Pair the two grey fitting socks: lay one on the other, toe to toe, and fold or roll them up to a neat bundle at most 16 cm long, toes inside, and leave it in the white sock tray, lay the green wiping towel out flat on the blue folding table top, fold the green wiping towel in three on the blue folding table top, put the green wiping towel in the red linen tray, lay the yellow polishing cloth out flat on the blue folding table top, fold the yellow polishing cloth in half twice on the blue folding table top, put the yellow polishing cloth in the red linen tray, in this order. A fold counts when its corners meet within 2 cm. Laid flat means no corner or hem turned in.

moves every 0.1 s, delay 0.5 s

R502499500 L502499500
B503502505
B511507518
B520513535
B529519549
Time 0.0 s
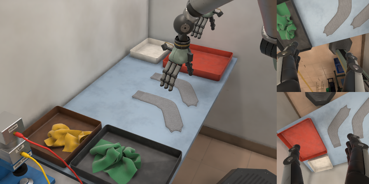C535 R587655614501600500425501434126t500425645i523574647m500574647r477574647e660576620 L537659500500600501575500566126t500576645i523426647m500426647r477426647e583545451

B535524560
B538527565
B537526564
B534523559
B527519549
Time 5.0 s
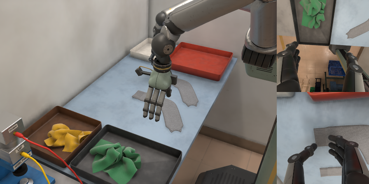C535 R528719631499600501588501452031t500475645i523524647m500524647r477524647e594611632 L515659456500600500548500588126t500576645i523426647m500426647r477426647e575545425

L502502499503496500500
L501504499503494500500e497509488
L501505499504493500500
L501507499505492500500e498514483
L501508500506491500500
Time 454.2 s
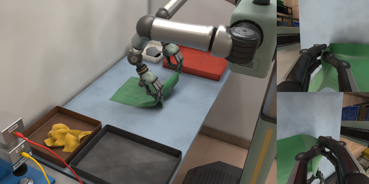C535 R552703597543587476577451458000t500494643i523497644m500510649r477498644e578594640 L523718550552580471427559533000t500509645i523502645m500492649r477502644e508611515

R505503497500500499500 L503501498500500498500
R505503497 L503501498
R504503497499500499500 L502501498500501499500
R504503497 L502502499
R504504498500500499500
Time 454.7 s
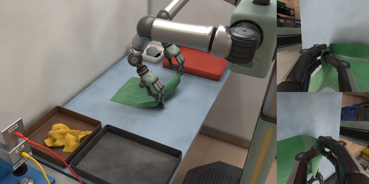C535 R555705596545586476576449459000t500494643i523497644m500510649r477498644e578596641 L524718549554578470429562534000t500509645i523502645m500492649r477502644e508612516

R504503498500500499500e499509501 L501502499500501499500
R504503497 L500502499
R505504498499500499500 L501502500
R504504498 L501502500
R504504498500500499500 L501503499501501500500
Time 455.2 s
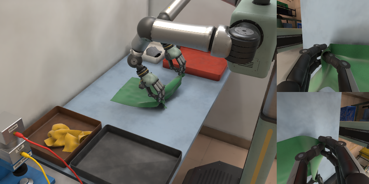C535 R556707595546585475575448459000t500494643i523497644m500510649r477498644e577598641 L525720549555577469431563534000t500509645i523502645m500492649r477502644e509613517

R504504498500500499500 L501503499
R504504498 L501503498
R503504498499500499500 L501503499
R504504498 L501504499501501500500
R504504498500500499500 L502504499
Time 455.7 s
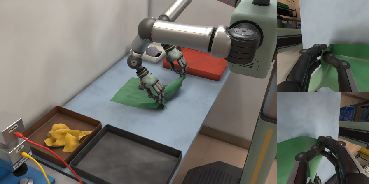C535 R558709594547584474574446460000t500494643i523497644m500510649r477498644e577602641 L525721549556577469432564535000t500509645i523502645m500492649r477502644e510615518

R504504498500501499500 L501503499
R503504497 L501502499501500501500
R504504498 L501502499501500502500
R504504498499499499500 L501502499501500503500
R504504498 L501502499
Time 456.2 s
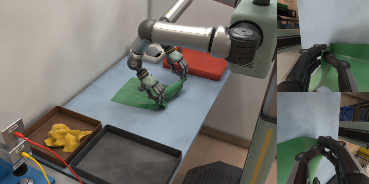C535 R560712593549583473573444460000t500494643i523497644m500510649r477498644e577604641 L525723549556577469432564537000t500509645i523502645m500492649r477502644e510616519

R503504498 L501501499502500502500
R504504498 L501502500502500502500
R504503497500501499500 L501501499501500503500
R504503497 L502502499501500503500
R504504498 L501501500502500502500
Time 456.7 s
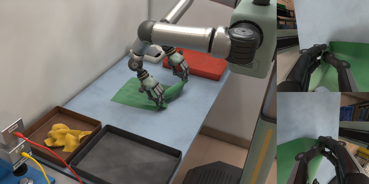C535 R561715592550582472572442461000t500494643i523497644m500510649r477498644e576606641 L525725549553579470431561538000t500509645i523502645m500492649r477502644e509617517

R505504498 L501501499502500502500
R504503497 L500501499501500503500e499504496
R504503497499500499500 L501502500501500503500
R504503498 L502501499502500503500
R505503498500500500500 L501500498502500503500
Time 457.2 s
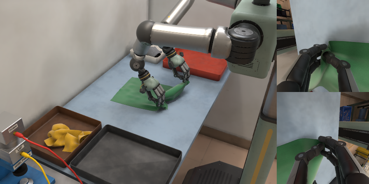C535 R563717591551581472571442460000t500494643i523497644m500510649r477498644e576608641 L525727549550582472428557539000t500509645i523502645m500492649r477502644e508616514

R506503497 L501500498501500503500e499504494
R505503497501500501500 L502500499501500503500
R504503497 L502501499502500503500
R505503497 L502500499502500503500
R505504497 L502500498502500503500
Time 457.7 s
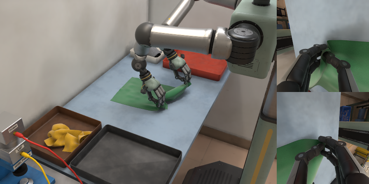C535 R565719590552580471570441461000t500494643i523497644m500510649r477498644e576610642 L525728549546585474425552541000t500509645i523502645m500492649r477502644e506617511

R505503498500500501500 L502500498502500503500
R505503498 L503500498501500503500
R504503498 L504500498501500503500
R504503498501500501500 L504500498502500504500
R505503497 L503500498502500504500
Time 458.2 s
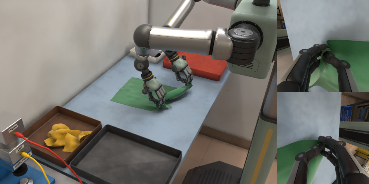C535 R567721589551581472571441460000t500494643i523497644m500510649r477498644e577612642 L525728549541588477423547543000t500509645i523502645m500492649r477502644e505617507

R505503497501500502500 L503500498502500503500
R504504498502499503500 L503500498502500503500
R503505498502500503500 L503500497502500504500
R503505498502500503500 L503500497502500504500
R503504498502500504500 L503500498502500504500
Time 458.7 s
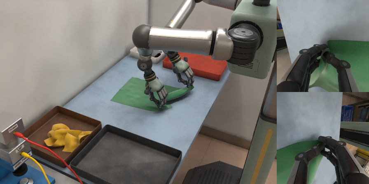C535 R569723588550582472572443460000t500494643i523497644m500510649r477498644e578613643 L526729548535591480420541544000t500509645i523502645m500492649r477501644e504616504

R503504498502500505500 L503500499502500504500
R503504498503500506500 L503500498502500504500
R502503499503500506500 L503499498502500503500
R502504499503500505500 L503499498502500503500
R502505499503500505500 L503499498502500504500
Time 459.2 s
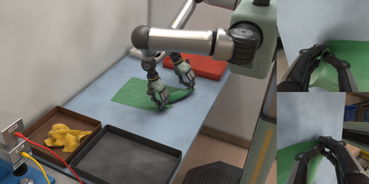C535 R570726587545586476575449459000t500494643i523497644m500510649r477498644e579614644 L527729547528595484417533546000t500509645i523502645m500492649r477501645e503615501

R502503499 L503499499
L502499500501500501500
R501500500500500501500
hold
hold
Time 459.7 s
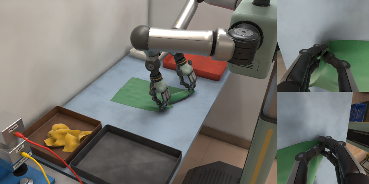C535 R571729587537591480579458456000t500494643i523497644m500510649r477498644e580614645 L529729547523597487416526547000t500509645i523502645m500492649r477501645e502615498

hold
hold
hold
hold
hold
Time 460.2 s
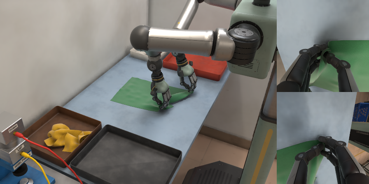C535 R571730587535592481580460456000t500494643i523497644m500510649r477498644e580614646 L529729547521597488415524547000t500509645i523502645m500492649r477501645e502614498

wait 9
Rt500501499i500505501m500494497r500505501 Lt500495497i500494501m500506496r500494501
Rt500488502i500519503m500507499r500519503 Lt500515500i500476503m500486499r500476503
Rt500477502i500525502m500517498r500525502 Lt500531500i500463502m500473498r500462502
Rt500475502i500527502m500518499r500527502 Lt500533500i500470501r500469501
Rt500482501i500519500m500515499 Lt500525500i500478500m500479499r500477500
Rr500511500 Li500487499m500487498r500488499
Rt500496500 Lm500492499
hold
hold
hold
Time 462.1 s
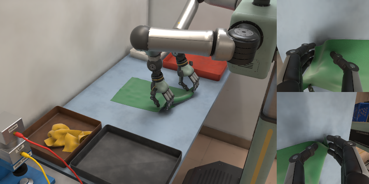C535 R571730587535592481580460456037t500472645i523525647m500526647r477525647e580614646 L529729547521597488415524547052t500537646i523467647m500467648r477466647e502614498

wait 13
R501500500
hold
hold
R502495498502500503500 L503495497501500503500
R504489497504500506500 L504489495503500505500
R504482497506500510500 L503483493504499507500
R502477497507500512500 L502479491504499508500
R498476499506500511500 L500477492503500507500
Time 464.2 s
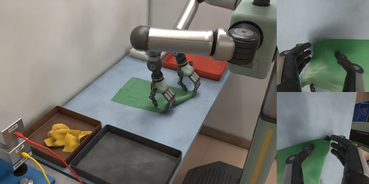C535 R571730587535592481580460456044t500468645i523530646m500530646r477530647e580615646 L529729547521597488415524547066t500542645i523459647m500459647r477459646e502614498

R494477502505500510500 L499478493503500505500
R490479505505500509500 L498480494502500505500
R488480506505500508500 L498480494502500505500e501483492
R486482507505500508500 L498481494502500504500
R485484507504500507500 L498483494502500503500
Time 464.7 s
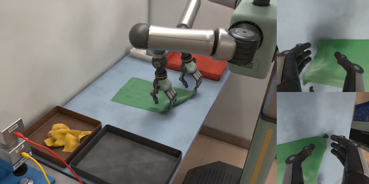C535 R572721586520597490585477453044t500468645i523530646m500530646r477530647e583606648 L530721544510599494413512547066t500542645i523459647m500459647r477459646e501608491

R487489506503500505500 L499487495501500503500
R490492505502500504500 L500490497
R495496503
L501498500
hold
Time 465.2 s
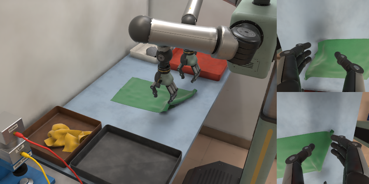C535 R565711590504600499587496452044t500468645i523530646m500530646r477530647e584597647 L528711540502600498412502548066t500542645i523459647m500459647r477459646e501599485

hold
R494500502t500502500i500499500m500499500r500498500 L495501502t500498500i500502500m500502500r500502500
R485501505500499500500t500505500i500495500m500495500r500495500e498498497 L488502505t500495500i500505500m500505500r500505500
R477504509500498500500t500504499i500499500m500499500r500498500 L481504508501499500500t500492500i500509500m500509500r500509500
R472506513t500501500r500499500 L476505510t500489500i500511500m500511500r500511500
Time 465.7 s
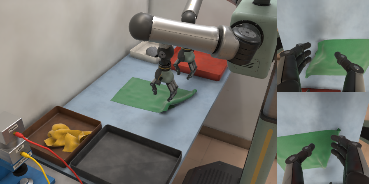C535 R561708592499600501588501452044t500468645i523530646m500530646r477530647e585596647 L527708540500600499412500548066t500542645i523459647m500459647r477459646e502598484

R470507514500499500500t500502500i500498500m500498500r500498500 L474507511500499500500t500488500i500512500m500512500r500512500e499503507
R470508514500498500500t500504500 L474509512500498501500t500497499i500501500m500501500r500501500
R471510513500498501500t500501500i500499500m500499500r500499500 L475511513t500493498i500504499m500504499r500503499
R472512513500498501500t500502500i500499500r500499500 L476512512500499500500t500497500i500502500m500502500r500502500
R472512514t500499500m500499500 L477511511501499500500t500498500i500502500m500501500r500501500
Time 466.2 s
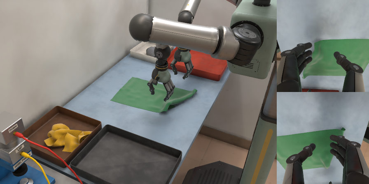C535 R553710595500600501588501453038t500472645i523527646m500527646r477527647e584596646 L521709542500600500412500547055t500538645i523465647m500465647r477465646e501599484

R472513513500499500500 L477512511t500495499i500503500m500503500r500503500
R471512512 L477513510500499501500t500498500i500502500r500502500
R471512511 L478515510t500498500i500501500m500501500r500501500
R476517510 L482518510t500494499i500503499m500503499r500503499
R483521508 L486521507t500501500i500501500m500501500r500499500
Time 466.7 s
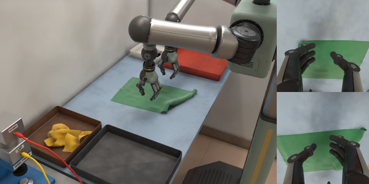C535 R536715603500600501590501456035t500474645i523526646m500526646r477526647e579600644 L507715549500600499411500545038t500528645i523473646m500473646r477473646e501603489

R491521504t500501500 L493520503r500501500e502512512
R498517501e494511493 L499516501t500503501i500499501r500500501
R502509500 L501507500
hold
hold
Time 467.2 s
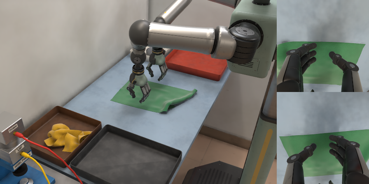C535 R522724609500600500590500457035t500473645i523525646m500525646r477525647e573608638 L495724555500600499410500544032t500524644i523475646m500475646r477475646e502610496

hold
hold
hold
hold
R500498499
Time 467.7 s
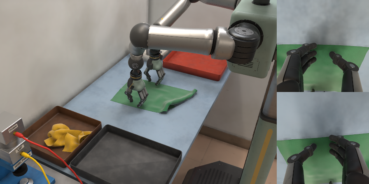C535 R520730610500600501590500457034t500474645i523525646m500525646r477525647e572611636 L494730556499600500410499544034t500527645i523475647m500475646r477475647e502612498

hold
R501499500
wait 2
R500500500 L501500499
R498502501e499508500 L501502499
R497504501 L501504498
R498505502 L501504498
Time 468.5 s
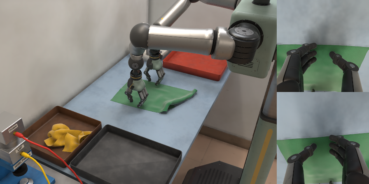C535 R520730610500600501590501457034t500474645i523525646m500525646r477525647e572611636 L494730556499600500410499544034t500527645i523475647m500475646r477475647e502612498

R498503501500500501500e500509500 L501503498
R500503500 L501503498
R501501500
hold
hold
R501500500 L501499500
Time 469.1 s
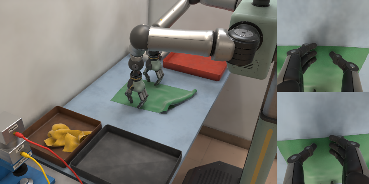C535 R518732611500600501590501456034t500474645i523525646m500525646r477525647e572614637 L494732555499600500410499544034t500527645i523475647m500475646r477475647e502614497

R501501500 L501500500
R501501500 L501501500
R501502500 L501502500
Rt500499500 L501503500
L501502500t500499500
hold
Rm500500501
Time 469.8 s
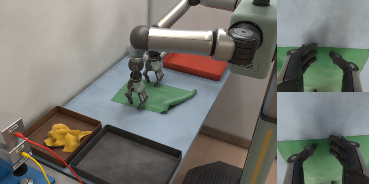C535 R518733611499600501590501456034t500474645i523525646m500525646r477525647e572615637 L494733555499600500410499544034t500527645i523475647m500475646r477475647e502614498

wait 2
Rt500503500i500497500m500497500r500497500 Lt500496500i500504500m500503501r500503500
Rt500504500i500496500m500495500r500495500 Lt500495500i500506499m500504500r500505500
Rt500504500i500496500 Lt500495500m500504500
Rt500504500i500496500m500495500r500495500 Lt500495500i500506500m500505500r500505500
Rt500504500i500496500m500496500r500495500 Lt500495500r500505500
Rt500504500i500496500m500496500r500495500 L501501499t500495500i500504500m500504500r500505500
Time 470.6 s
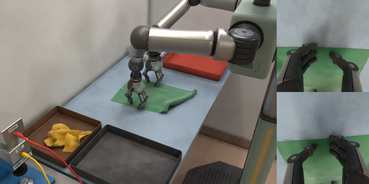C535 R518733611499600500590501456033t500474645i523525646m500525646r477525647e572615637 L494733555499600500410499544033t500526645i523475647m500475646r477475647e502615498

Rt500504500i500496500m500496500r500495500 Lt500495500i500505500m500504500r500505500
Rt500504500i500496500m500496500r500495500 L501502499t500495500i500505500m500504500r500505500
Rt500504500i500496500m500496500r500495500 Lt500495500i500505500m500504500r500505500
Rt500504500i500496500r500495500 Lt500496500i500505500m500504500r500505500
Rt500504500i500496500m500496500r500495500 Lt500496500i500505500m500504500r500505500
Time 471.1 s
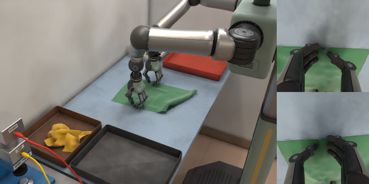C535 R518733611499600500590501456022t500479645i523519646m500518646r477518646e572615637 L494733555499600500410499544020t500520645i523483647m500482646r477482647e502615498

Ri500496500r500495500 Lt500496500i500505500m500504500r500505500
Rt500504501i500496500m500497501r500495500 Lt500496501i500505500m500504501r500505500
Ri500496500m500497501r500495500 Lt500496501i500506500m500504501r500505500
Rt500504500i500496500m500497500r500495500 Lt500496500i500506500m500504500r500505500
R502503499t500505500i500495500m500496500r500495500 Lt500495500i500506500m500505500r500505500
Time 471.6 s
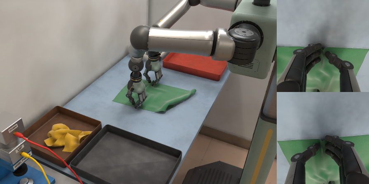C535 R518733611499600501590501456011t500484644i523513646m500513646r477511646e572615637 L494733555499600500410499544009t500514645i523490647m500487646r477489646e502615498

Rt500505500i500495500m500496500r500495500 Lt500495500m500506500r500505500
R502502499i500495500m500496500r500495500 Lt500499500m500503500
Rt500499500i500495500m500495500 Lt500495498i500503499m500504499r500502499
Ri500495500m500494499 L501502499t500491496i500504498m500506497r500504498
Rt500503499i500499500m500498499 Lt500489495i500504498r500504498
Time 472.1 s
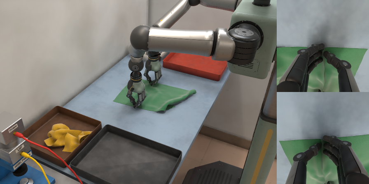C535 R518733611498600501590502456003t500488645i523508646m500508646r477505647e572615637 L494732555499600500410499544001t500510645i523497647m500491647r477496647e502614498

Rt500508498i500499499m500497499r500496498
Rt500511496i500499498m500496498r500495497 Lt500490496m500507498
hold
Rr500496498
hold
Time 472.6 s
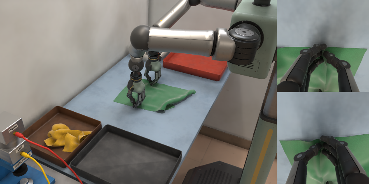C535 R518733611499600501590501457001t500487645i523502647m500506647r477501647e572615637 L494732555499600500410499544000t500509646i523502646m500491647r477499646e502614498

Rt500511495i500498499m500493497r500496498 Lt500488494i500502499m500509497r500503498
Rt500513494i500497499m500492497r500495497 Lt500487494i500503499r500504498
hold
Rr500495498
Lt500487494
hold
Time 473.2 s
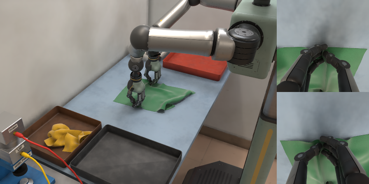C535 R518733611499600501590501456001t500490645i523501645m500508647r477500646e572615637 L493732555499600500410499544000t500509645i523504645m500491647r477500646e502614498

hold
R502502500
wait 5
R502501500
L502500499
R502500500
L501499499
R501499500
R501498500 L501498499
hold
R502497500 L501497499m500510496
R502495500 L501495499
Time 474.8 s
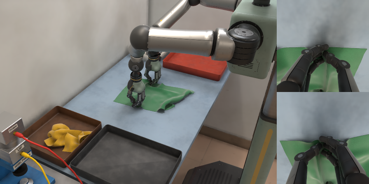C535 R518733611499600500590501457001t500490645i523499645m500508647r477499646e572615637 L494732555499600500410499544000t500508645i523506644m500491648r477501645e502614498

R501494500 L500494499
R501494500 L501494499
R501493500 L501494500
R501493500 L501493500
R501494499 L501493500
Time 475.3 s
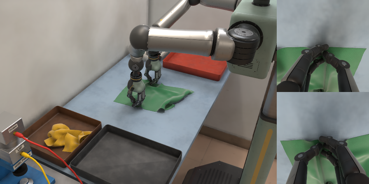C535 R518732611499600500590501457001t500490645i523499644m500508647r477499646e573614637 L494731555499600500410499544000t500508645i523506644m500490648r477501645e502613497

R501494499 L501494499
R501495499 L502495499
hold
hold
R501499500 L500499499
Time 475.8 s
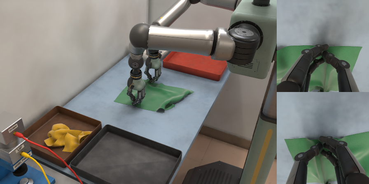C535 R518729611499600501590501457001t500490645i523499644m500508647r477498646e573612638 L494728555499600500410499544000t500507645i523506644m500490648r477501645e502611496

hold
hold
hold
hold
hold
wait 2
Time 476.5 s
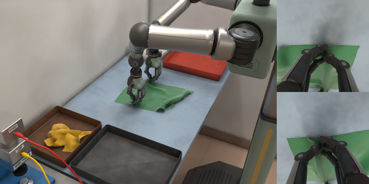C535 R518727611499600500590501457001t500490645i523499644m500508647r477498646e573612638 L494727555499600500410499544000t500507645i523506644m500490648r477501645e502611496

hold
R502493500 L501494500
R503487499 L502488501
R504480499 L503480501
R505476499 L503476501500499499500
R505473499 L503474501
R506473499 L503475500
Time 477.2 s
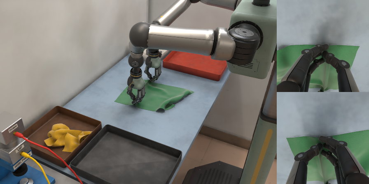C535 R518727611499600500590501457001t500490645i523499644m500508647r477498646e574611638 L494727555499600500410499544000t500507645i523506644m500490648r477501645e502610496

R506474498e503482500 L504474500e502483500
R506474497500500499500 L504473499
R507474497 L505473498499501500500
R507475497 L506474498
R507474497500501500500 L506474498
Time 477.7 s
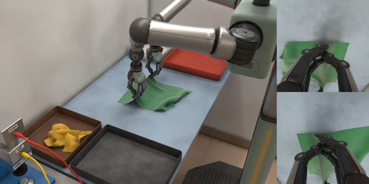C535 R520715610499600501590501456000t500490645i523499644m500509647r477498645e577603641 L495715556500600500410500543000t500507645i523506644m500489648r477501645e502603493

R507474498 L506475498
R507473498 L506474498
R507472497 L507473499500501500500
R508473498 L507474498
R507473497500501500500 L507474498
